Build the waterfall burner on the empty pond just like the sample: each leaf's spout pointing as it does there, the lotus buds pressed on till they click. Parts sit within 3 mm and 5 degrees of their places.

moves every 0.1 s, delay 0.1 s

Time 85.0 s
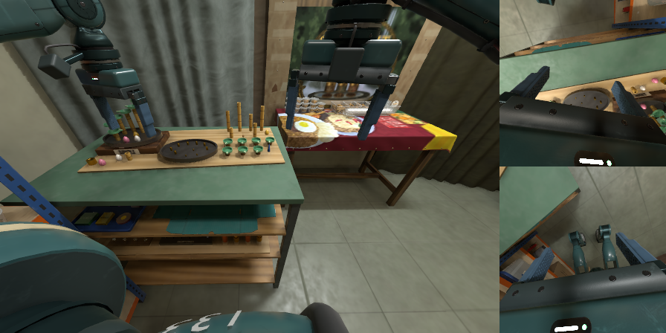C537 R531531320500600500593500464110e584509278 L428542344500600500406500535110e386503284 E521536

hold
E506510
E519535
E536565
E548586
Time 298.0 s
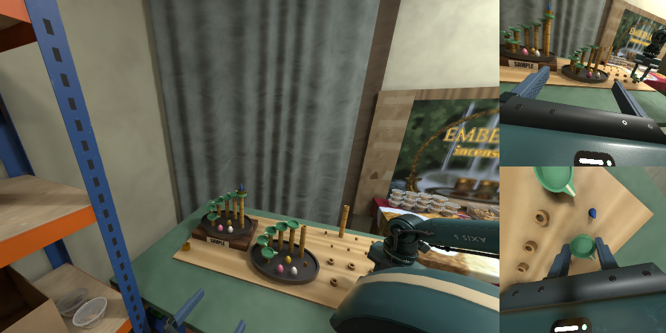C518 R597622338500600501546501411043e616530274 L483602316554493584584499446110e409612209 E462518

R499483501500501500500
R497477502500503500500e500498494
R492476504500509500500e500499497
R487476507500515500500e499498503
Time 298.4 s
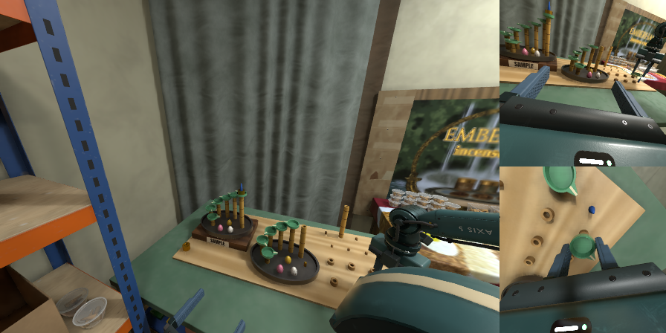C518 R596615338500600501544501410043e616529272 L483602316554493584584499446110e409612209 E462518

R485477509499518500500
R486478509500518500500
R487479509500518500500
R486479509500518500500
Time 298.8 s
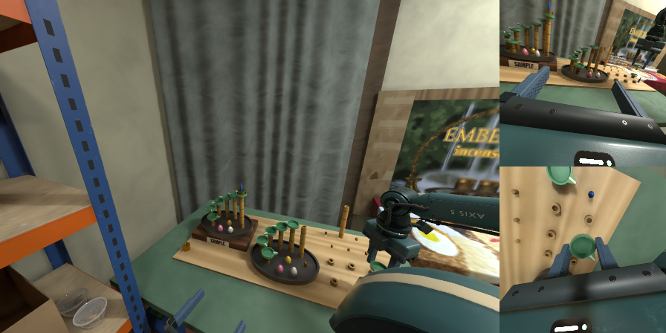C518 R591604342500600501521500402043e616527274 L483602316554493584584499446110e409612209 E462518

R486479509500519500500
R486479509500519500500
R486479509500518500500
R485479510500518501500e499502512
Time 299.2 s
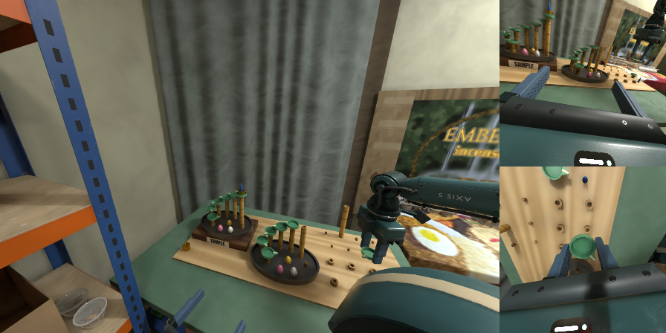C518 R585595346500600501492501400043e615526278 L483602316554493584584499446110e409612209 E462518

R484480511500518501500e498504515
R483482512500518500500
R481484513500518500500
R480486514500519500500
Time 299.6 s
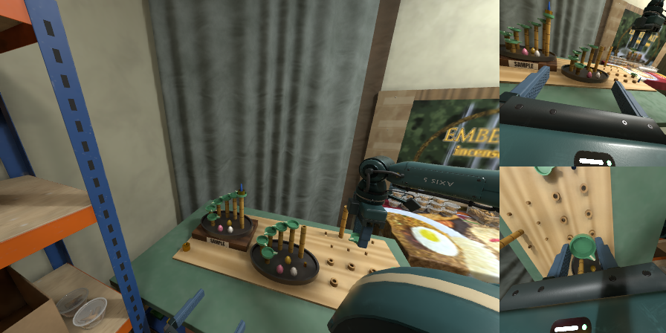C518 R578586351500600500466500406043e614527284 L483602316554493584584499446110e409612209 E462518

R479489514500519500500
R477491515500518500500
R475493516500518500500
R474495517500519500500
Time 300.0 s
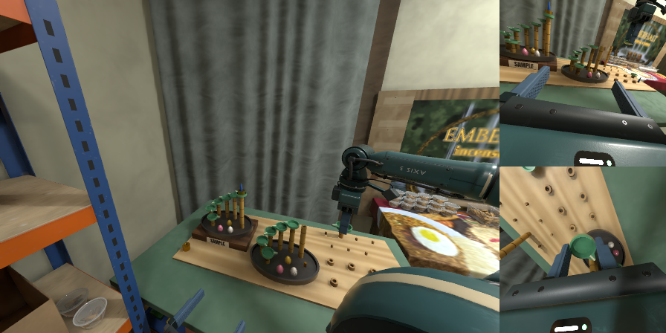C518 R568581357500600500441500419043e611529294 L483602316554493584584499446110e409612209 E462518

R472496517500518500500
R472497517501518500500
R471498518501519500500
R472499519500518500500
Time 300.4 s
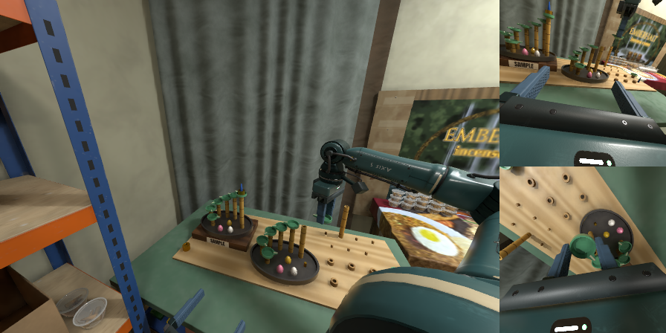C518 R557579364500600500421500439043e605537308 L483602316554493584584499446110e409612209 E462518

R477504516500515500500
R483509511500511500500
R491510505
R497510501
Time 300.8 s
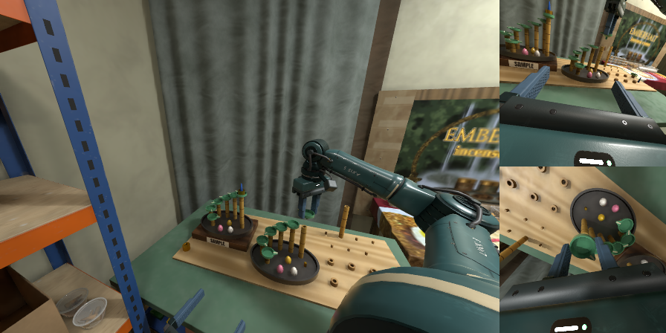C518 R547581371500600500409500459043e597549320 L483602316554493584584499446110e409612209 E462518

R500509499501500500500
R501508499
R501507499500500500500
R500506500
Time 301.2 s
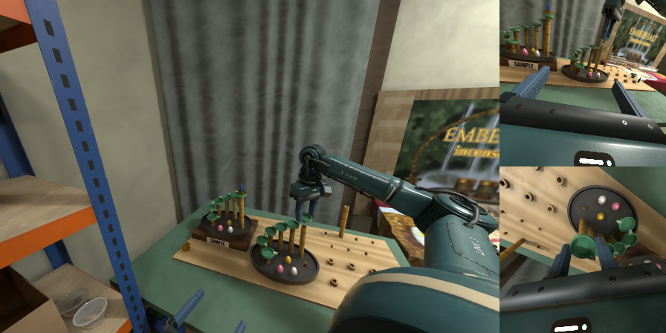C518 R546585371500600501408501460043e597549320 L483602316554493584584499446110e409612209 E462518

R500504500
hold
hold
hold
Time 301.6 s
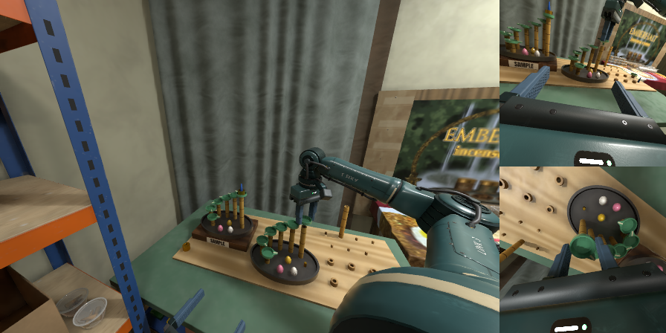C518 R546586371500600501408501460043e598548319 L483602316554493584584499446110e409612209 E462518

R500501500
R500502500500501500500
R500503499
R500503499
R501503500
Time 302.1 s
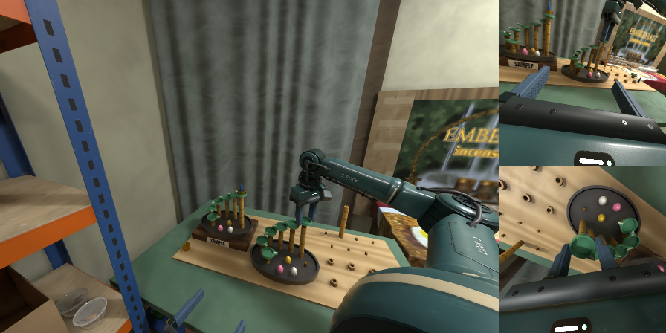C518 R546587371500600501408501461043e598548319 L483602316554493584584499446110e409612209 E462518

R501502500
R500502500
R499502500
hold
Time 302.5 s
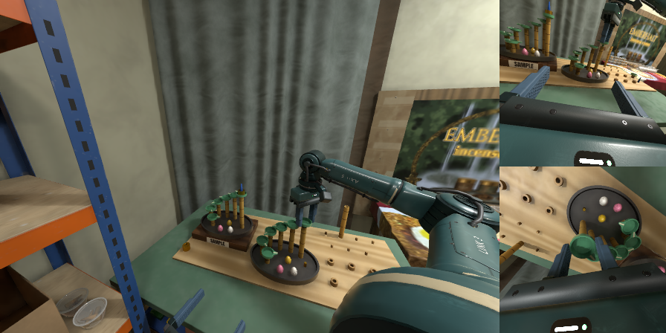C518 R546588371500600500408501461043e598548318 L483602316554493584584499446110e409612209 E462518

hold
R500500500
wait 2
R500500501
R500501501
R500502501
hold
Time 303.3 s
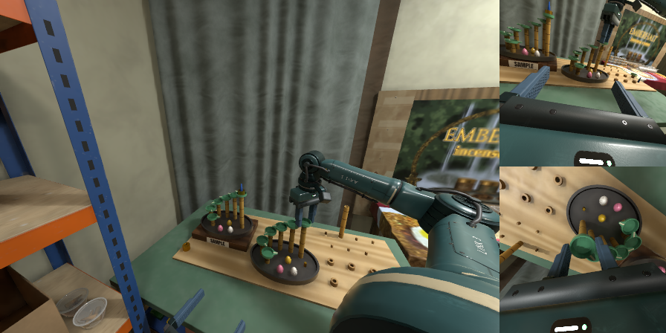C518 R546589371500600501408501461043e598548319 L483602316554493584584499446110e409612209 E462518

R501502500
R501503500
R500503500
R500502500
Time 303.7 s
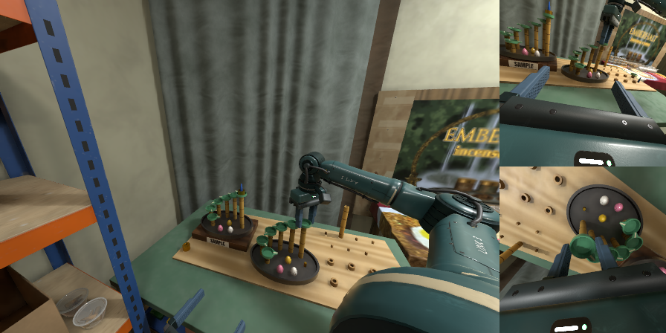C518 R546590371500600500408501461043e599548318 L483602316554493584584499446110e409612209 E462518

R500502500
R500502500
hold
hold
R500502500500500500511
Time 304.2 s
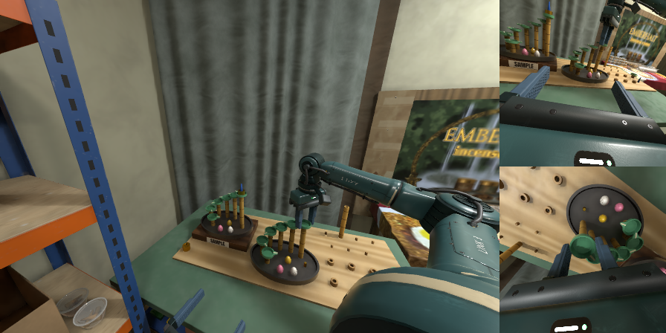C518 R546591371500600501408501461043e599548318 L483602316554493584584499446110e409612209 E462518

hold
hold
hold
R500495500
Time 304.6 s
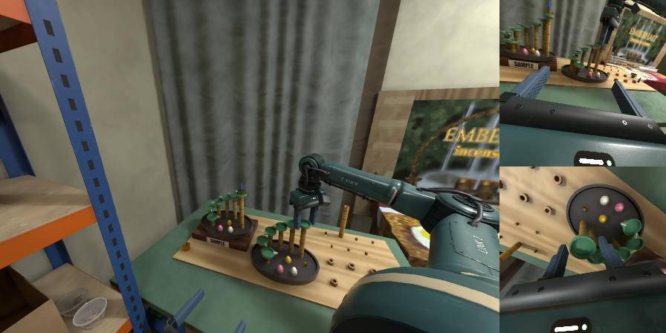C518 R546591371500600501408501461054e599548318 L483602316554493584584499446110e409612209 E462518

R500486500
R500478501500499500500
R502475502500497500500
R507478505500493500503
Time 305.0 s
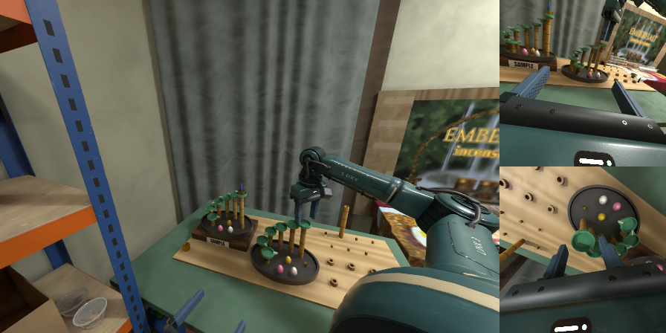C518 R546584372500600501409501460054e598549319 L483602316554493584584499446110e409612209 E462518

R513485507500487500500
R517492509499483500497
R519497510499482500500
R519500510500481500497
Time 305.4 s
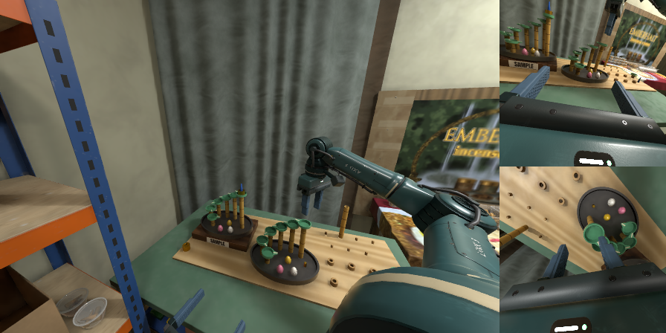C518 R552578375500600500419500442054e597549320 L483602316554493584584499446110e409612209 E462518

R518500509501481499500
R517500509501482499497
R517500510500482500500
R517500510500482500500
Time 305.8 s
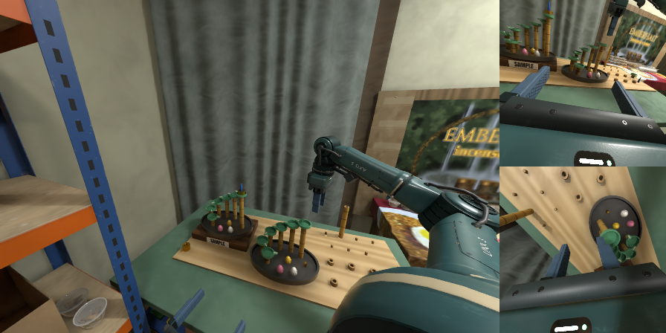C518 R560578379500600501438501421048e598547319 L483602316554493584584499446110e409612209 E462518

R517500510500482500500
R518500510500482500497
R517499509500481500500
R516499509500481500500
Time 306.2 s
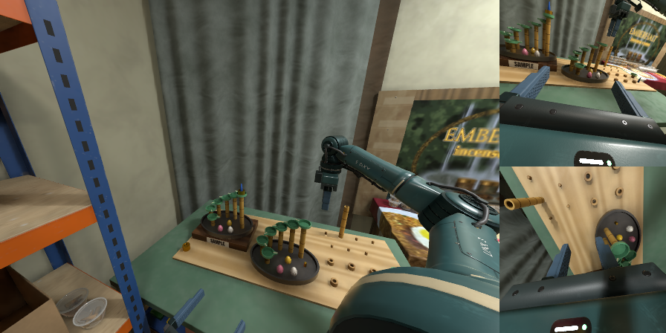C518 R568578383500600500462500407045e598547319 L483602316554493584584499446110e409612209 E462518

R516499510500482500500
R517500510500482499497
R518499509501482499500
R518499509501482500500
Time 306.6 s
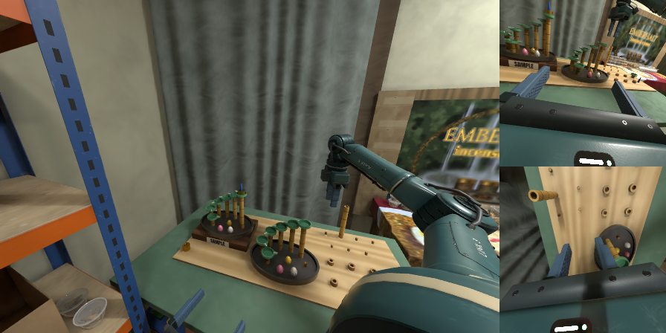C518 R575578387500600500489500401042e597549320 L483602316554493584584499446110e409612209 E462518

R518499509500482500500
R518501510500482500497e494502505
R518501511500481500500e495501506
R518501510500481499500
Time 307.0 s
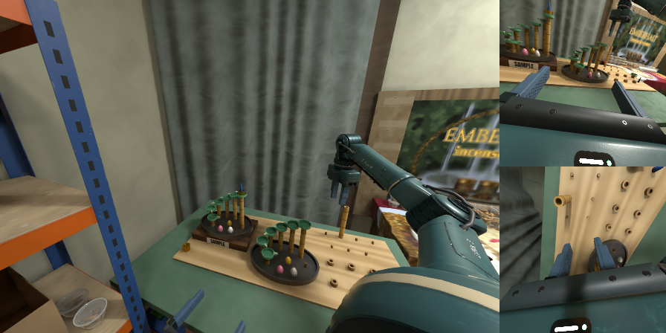C518 R583579391499600500517501401039e595550322 L483603316554493584584499446110e409613209 E462518

R517501509500482499500
R517500509500482500497
R518500510501482500507
R517501511501481499500
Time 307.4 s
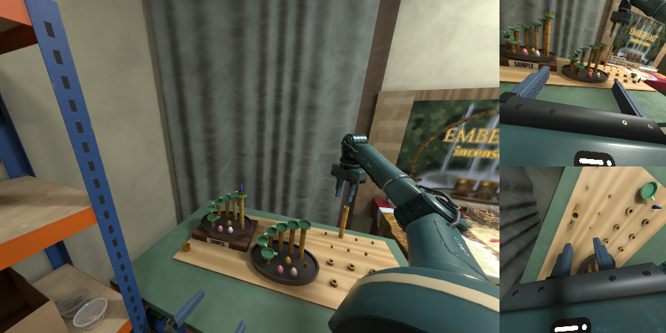C518 R590579395499600500543501410036e592551325 L483603316554493584584499446110e410613209 E462518

R517502511500481499500
R514506509500485499500
R510513506500490499500
R506516504500495500503
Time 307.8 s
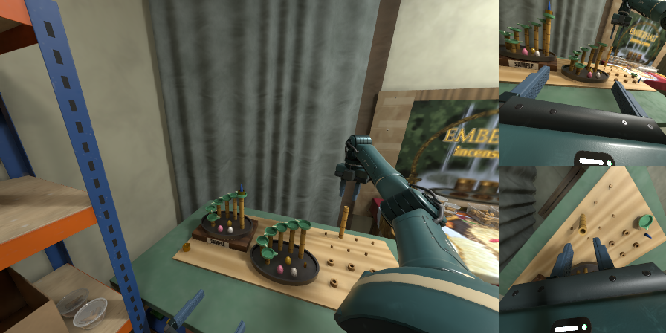C518 R597581399500600500564501423036e587550329 L483603316554493584584499446110e410613209 E462518

R502515502500498500500
R500511500500499500497
R500509500
R500508500501500500497
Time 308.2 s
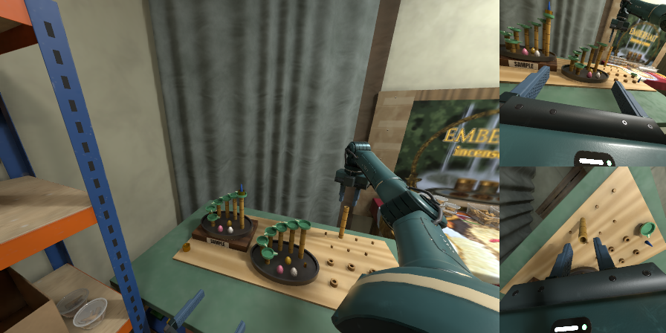C518 R598587400500600500567500426036e587552329 L483603316554493584584499446110e410613209 E462518

R500508499
R500506498500501500500
hold
hold
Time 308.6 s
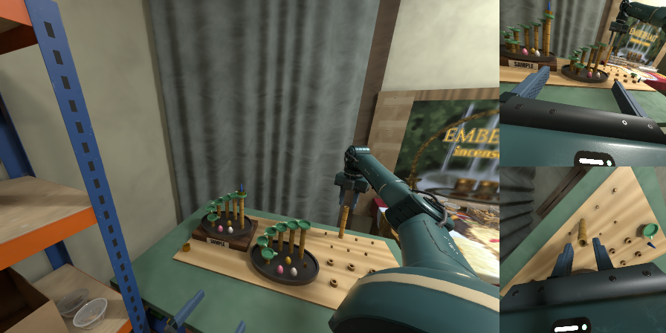C518 R598590399500600500566500425034e589553327 L483603316554493584584499446110e410612209 E462518

hold
R501504501
R501509501
R500511501
R501510501
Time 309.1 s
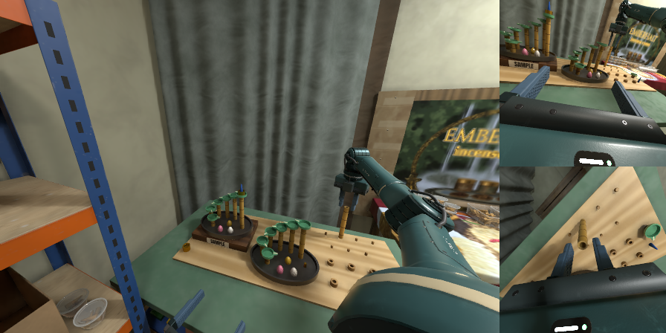C518 R598592400500600500566501425034e589553327 L483603316554493584584499446110e410613209 E462518

R500509501
R500508500
R500504500
hold
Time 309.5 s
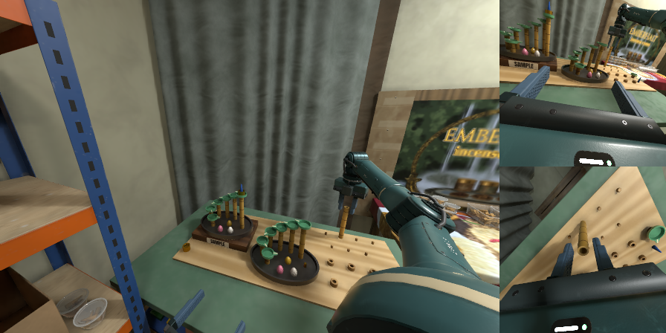C518 R598596400500600500566500425034e589554327 L483603316554493584584499446110e410613209 E462518

R500500500500500500497
hold
R500500500500500500497
hold
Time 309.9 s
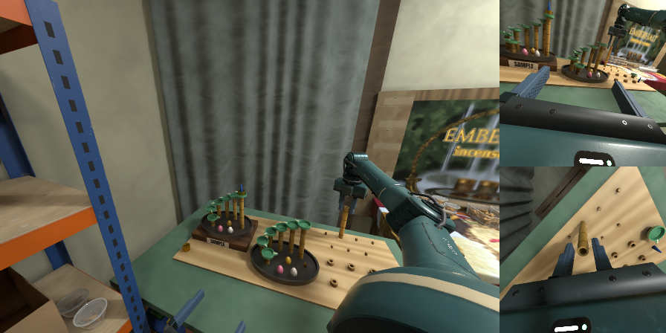C518 R598596400500600500566500425029e589554327 L483603316554493584584499446110e410613209 E462518

R500500500500500500497
hold
R500500500500500500497
hold
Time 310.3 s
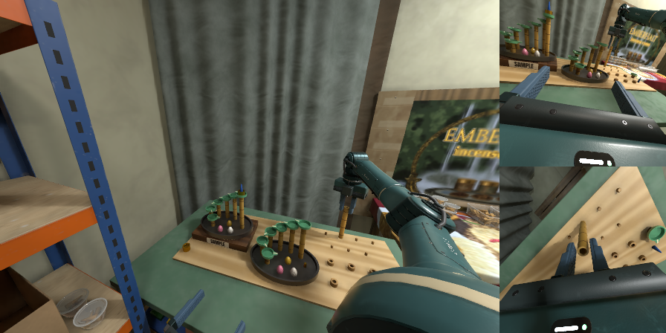C518 R598596400500600500566500425023e589554327 L483603316554493584584499446110e410613209 E462518

R500500500500500500497
hold
R500500500500500500497
hold
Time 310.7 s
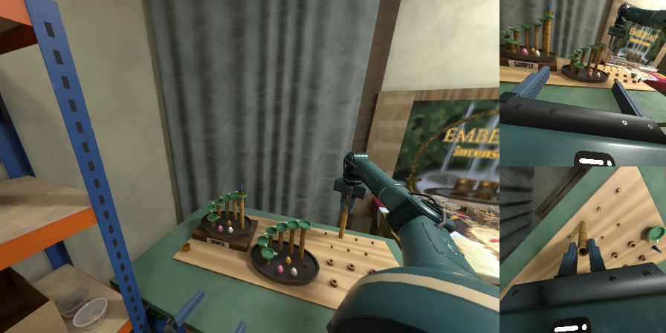C518 R598596400500600500566500425017e589554327 L483603316554493584584499446110e410613209 E462518

R500500500500500500497
hold
R500499500
R500496500
R500493499
R501492499
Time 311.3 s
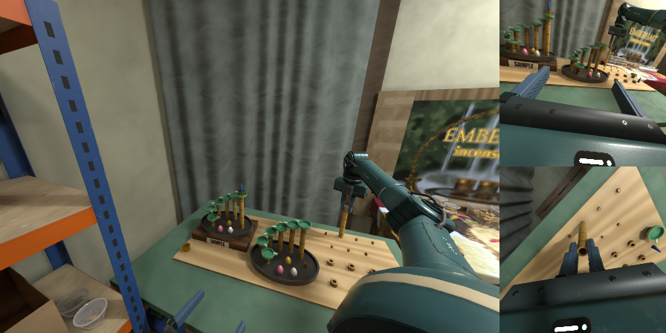C518 R598595400500600500566501425017e589554327 L483603316554493584584499446110e410613209 E462518

R502490500
R501486501
R500480500
R498476497500498500500
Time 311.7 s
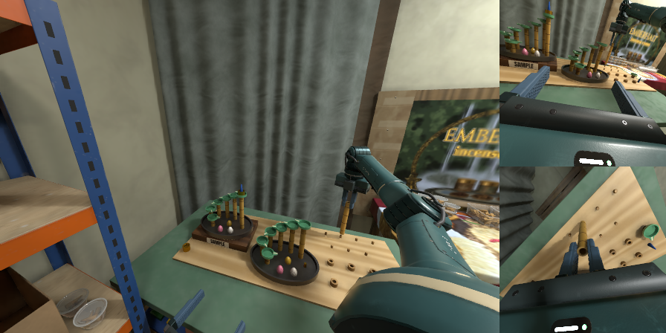C518 R599589400500600500566501425017e588553328 L483603316554493584584499446110e410613209 E462518

R496475492500496500500
R490482481500491500500
R481490469500486500500
R475494462500483500500e539474459
